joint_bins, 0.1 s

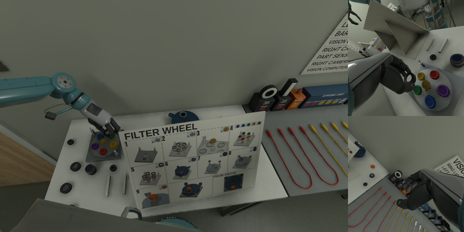R joints 41 56 5 99 70 -98 -12, 471 -438 343, 0 0 -100, 92 39 0, 34, tips 15 22 124, 24 71 125, 6 71 125. L joints 77 65 -101 86 127 -58 -95, 403 328 92, -1 0 -100, 11 99 0, 27, tips 15 -24 124, 24 -66 126, 6 -66 125. Torso joints 371. Base. Head 10 52. Camera 121 13 620, 60 11 -79, 18 -98 0

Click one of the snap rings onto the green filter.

128 128 128 128 128 128 128 91 128 128 128 128 128 128 128 128 128 123 122 130 115 132 123 119 33 128 127 127 128 128 128 128 129 128 128 128 128 128 128 128
